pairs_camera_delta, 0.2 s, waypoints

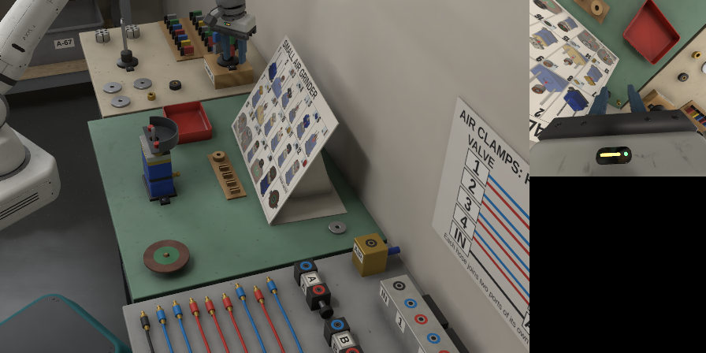R -78 -311 1870, 3 75 66, -87 -31 39, 35. Base. Camera 1128, 1 -79 -62

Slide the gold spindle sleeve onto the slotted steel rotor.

position x=+29 y=-21 z=+41 rotation rx=+5.2 ry=+8.4 rz=+2.3 | base forward=+0 left=+0 turn_left=+0.0
